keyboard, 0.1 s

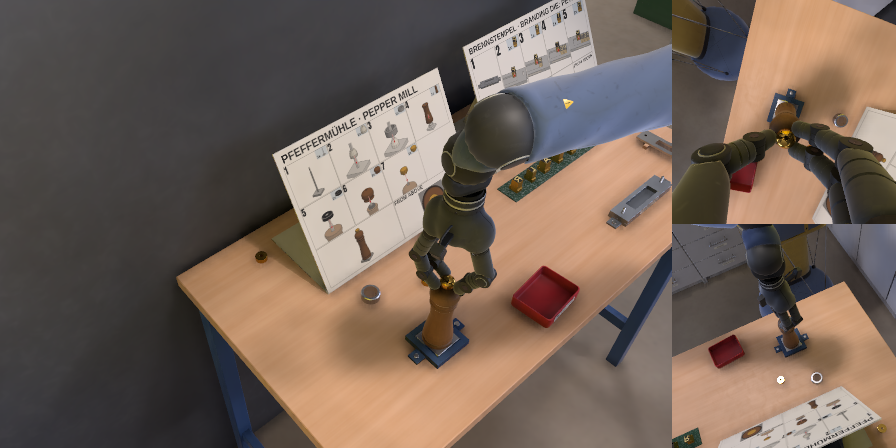R 175 847 664, 0 100 -1, -81 1 58, 16, tips 0 -21 176, 15 19 177, -15 16 178. Base. Camera 1034, -1 73 68, 100 1 0

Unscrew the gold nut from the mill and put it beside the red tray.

> q10 x16 thumb 0 10 -5 index 0 -8 -3 middle 0 -8 -3
